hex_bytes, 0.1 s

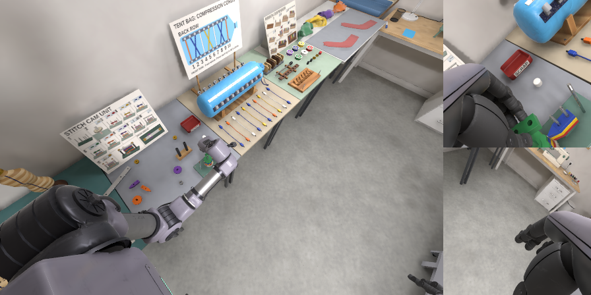R 509 587 -156, 0 100 0, 71 0 71, 96, tips 15 -12 123, 26 105 124, 5 106 125, -16 106 122, -40 102 103. L -53 753 382, 1 100 -1, 51 -1 -86, 14, tips 15 -31 124, 22 -59 126, 5 -60 125, -12 -43 55, -28 -40 51. Base. Head 45 62. Camera 916, 0 88 47, 100 0 0

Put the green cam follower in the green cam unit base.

8008008008008008000008008008008008008008008008008008008008008008008657D781680080174CFFB800800800800800800800800800800800800800800800800800800800800
